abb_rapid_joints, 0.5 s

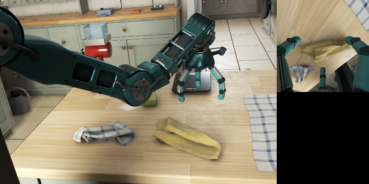R joints 42 49 68 29 -89 138, 542 -348 1028, -1 0 -100, -99 -12 1, 123, tips 0 -70 152, 60 35 152, -60 35 152. Torso joints 731. Camera -380 -378 1466, 88 23 -41, 20 -97 -11
MoveAbsJ [42.1,49.4,68.0,28.6,-89.0,138.1], vmax, fine, tool0;
g_MoveTo 123.0;
Set_thumb [0.0,-70.0,152.3];
Set_index [60.5,34.9,152.3];
Set_middle [-60.2,34.8,152.0];
Set_torso [730.8];

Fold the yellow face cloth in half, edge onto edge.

MoveAbsJ [38.8,46.1,70.4,23.8,-89.2,141.7], vmax, fine, tool0;
g_MoveTo 83.3;
Set_thumb [0.0,-55.7,152.3];
Set_index [39.5,23.1,152.3];
Set_middle [-38.3,22.5,152.0];
